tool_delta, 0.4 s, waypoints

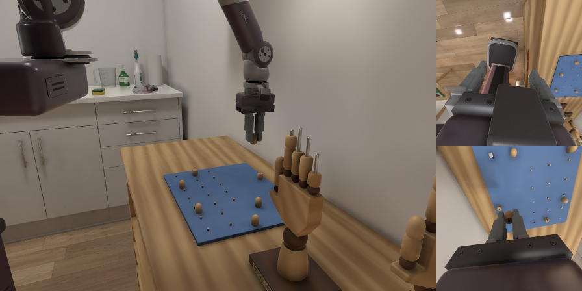R 99 232 791, -1 100 1, -95 -1 -31, 18. L -470 119 869, 0 100 0, 100 0 8, 94. Base. Camera 394, 0 31 95, 100 0 0

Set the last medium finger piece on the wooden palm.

R628532433499501500483 L499500500500500500500 B500500500
